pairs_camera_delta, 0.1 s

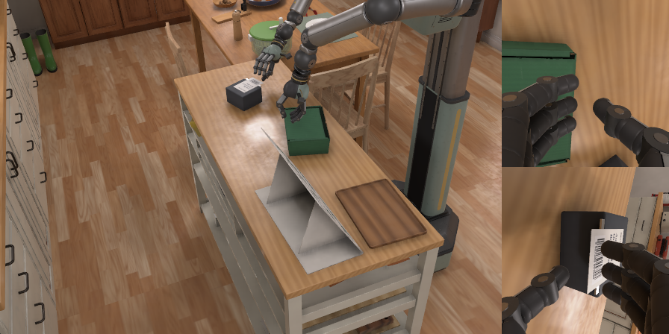R 51 -414 2371, -44 88 -19, -36 -37 -86, 30, tips 0 -25 145, 23 23 146, 0 23 147, -23 23 147. L 141 -193 1960, -20 77 61, -98 -14 -15, 14, tips 0 17 145, 23 -15 147, 0 -15 146, -23 -15 146. Base. Camera 1259, -7 -78 -63

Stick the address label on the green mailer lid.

R: position x=-8 y=+9 z=-5 grip=-5 thumb thumb_x=+0 thumb_y=+3 thumb_z=+0 index index_x=+0 index_y=-4 index_z=+0 middle middle_x=+0 middle_y=-4 middle_z=+0 ring ring_x=+0 ring_y=-3 ring_z=+0 | L: position x=+0 y=+0 z=+0 rotation rx=+0.0 ry=-0.1 rz=+0.0 grip=-1 thumb thumb_x=+0 thumb_y=+0 thumb_z=+0 index index_x=+0 index_y=+1 index_z=+0 middle middle_x=+0 middle_y=+0 middle_z=+0 ring ring_x=+0 ring_y=+0 ring_z=+0 | base forward=+0 left=+0 turn_left=+0.0
